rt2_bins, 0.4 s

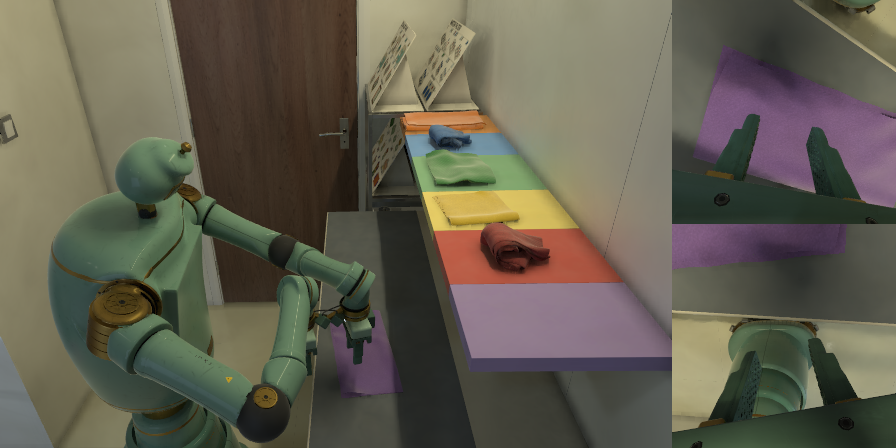R 395 -96 916, 1 4 -100, 20 -98 -4, 44. L 515 -72 919, -3 3 -100, -22 98 4, 44. Base. Camera 455 -959 1767, 3 87 -49, 100 -5 -3

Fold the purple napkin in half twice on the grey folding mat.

0 128 128 128 128 128 128 153 128 128 128 128 128 128 153 155 134 119
